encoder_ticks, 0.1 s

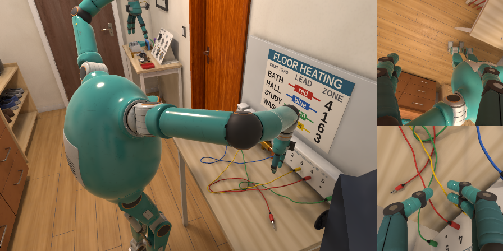R joints 84 100 -91 98 103 -72 -7, 387 -509 132, 0 0 -100, 94 33 0, 22, tips 0 -20 145, 12 19 147, -12 19 147. L joints 164 85 -114 95 -45 115 -48, 299 310 518, 0 0 -100, 0 -100 0, 126, tips 0 75 145, 12 -74 147, -12 -74 147. Torso joints 486. Base. Camera -294 -835 786, 51 66 -55, 78 -63 -3
3002,3188,1011,3162,3224,1228,1973,22,0,-20,145,12,19,147,-12,19,147,3916,3018,747,3131,1538,3360,1498,126,0,75,145,12,-74,147,-12,-74,147,486,0,0,2048

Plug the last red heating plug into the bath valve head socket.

2964,3235,997,3185,3224,1272,2119,22,0,-20,145,12,19,146,-12,19,147,3916,3018,747,3131,1537,3360,1498,126,0,75,145,12,-74,147,-12,-74,147,486,0,0,2048
